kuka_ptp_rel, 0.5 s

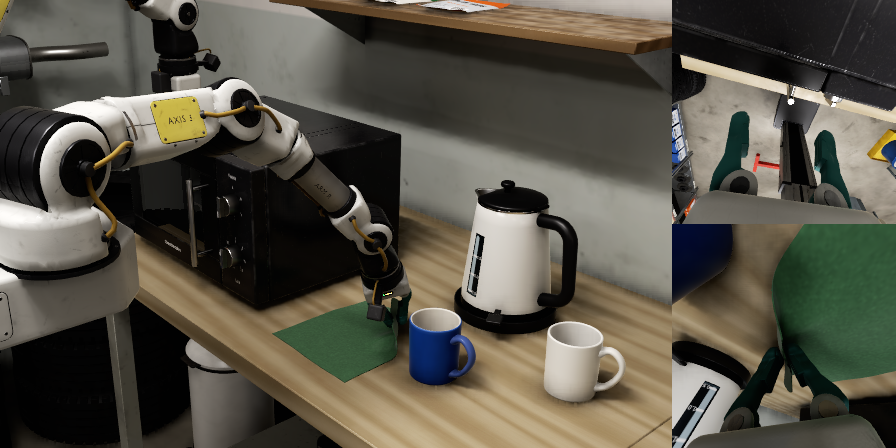R joints -18 85 -24 58 55 24 99, 630 -126 900, 36 5 -93, -75 60 -26, 2. L joints 12 23 1 103 -1 54 -10, 467 254 1184, 0 0 -100, 0 -100 0, 72. Torso joints 848. Camera -245 -1017 1552, 60 71 -36, 77 -64 0

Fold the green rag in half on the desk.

R: PTP_REL {A1 1.61, A2 0.20, A3 1.61, A4 -0.45, A5 0.88, A6 -4.43, A7 -2.76}
R: GRIP(72.0)
